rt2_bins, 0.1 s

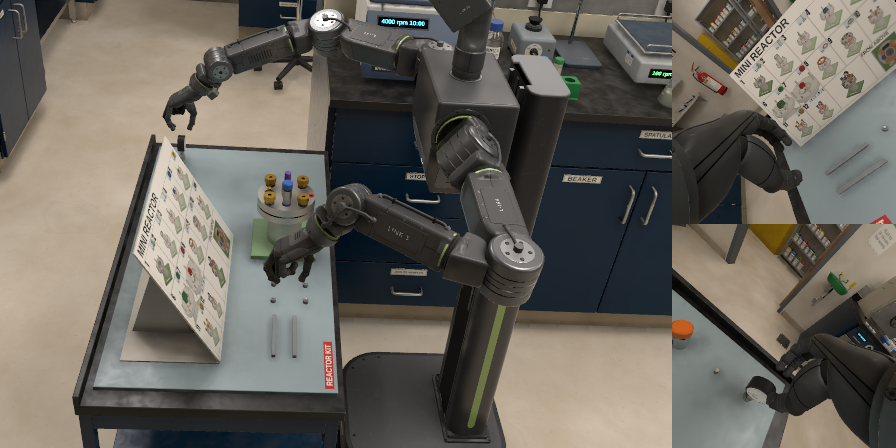R 692 -359 113, 0 0 -100, 100 1 0, 30, tips 12 18 104, 20 60 105, 5 60 105, -8 34 55, -18 33 50. L 408 371 207, 0 0 -100, -100 0 0, 33, tips 12 -17 104, 20 -62 106, 5 -62 105, -8 -34 55, -18 -33 50. Base. Camera 452 1534 1146, -8 -82 -57, -100 4 8

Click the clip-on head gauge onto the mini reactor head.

0 128 128 126 128 128 128 162 128 128 128 128 128 128 128 128 128 128 128 128 128 128 128 128 128 128 128 128 128 153 128 128 128 128 128 128 128 128 128 128 128 128 128 128 128 128 128 128
